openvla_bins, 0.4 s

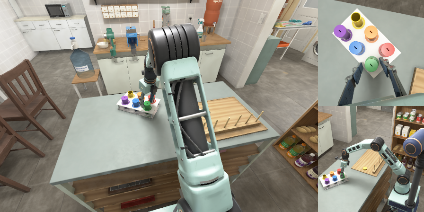R -75 -24 840, -15 60 78, 75 -44 49, 61. Base. Camera 643, 0 -74 -67

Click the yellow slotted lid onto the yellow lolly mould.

129 121 122 128 131 131 114 128 128 128
